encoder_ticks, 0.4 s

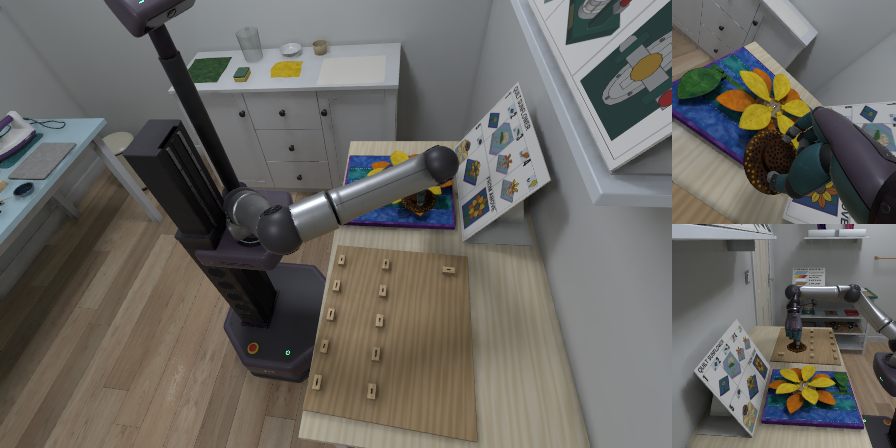R joints 44 58 86 71 -24 83 -69, 556 65 167, 0 0 -100, -11 99 0, 28, tips 15 17 124, 14 76 126, 6 45 63, -10 43 56, -22 41 51. Torso joints 556. Base. Camera 514 -606 883, -18 60 -78, 98 16 -11
2551,2711,3028,2857,1771,2991,1262,28,15,17,124,14,76,126,6,45,63,-10,43,56,-22,41,51,556,0,0,2048

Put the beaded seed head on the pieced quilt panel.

2248,2775,3033,2694,1728,3210,1057,13,15,33,122,16,60,123,6,45,62,-10,44,56,-21,41,51,555,0,0,2048
